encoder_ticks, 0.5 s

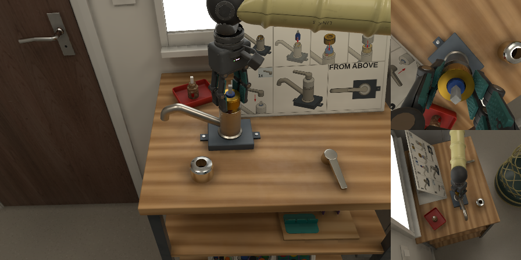R joints 106 26 84 83 104 93 -134, 829 -38 979, -1 -1 -100, -18 98 -1, 47. Torso joints 505. Camera 272 209 1450, 70 -19 -69, -33 -94 -7
3252,2343,3001,2991,3231,3108,525,47,505

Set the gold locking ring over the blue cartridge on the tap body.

3279,2339,2961,2993,3259,3085,1098,37,504
